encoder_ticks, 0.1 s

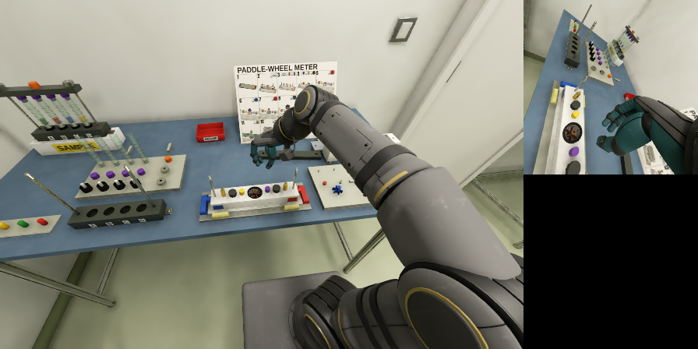R joints -26 -17 -19 110 20 59 -47, 394 99 166, 0 -1 -100, 67 74 -1, 15, tips 13 26 104, 20 53 106, 6 53 105. Torso joints 408. Base. Head -7 47. Camera 18 149 530, 68 -8 -73, -12 -99 0
1747,1852,1832,3295,2278,2723,1514,15,13,26,104,20,53,106,6,53,105,408,0,0,2048,1970,2584

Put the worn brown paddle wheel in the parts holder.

1726,1863,1856,3377,2302,2625,1501,15,13,25,104,20,53,106,6,52,105,408,0,0,2048,1971,2584
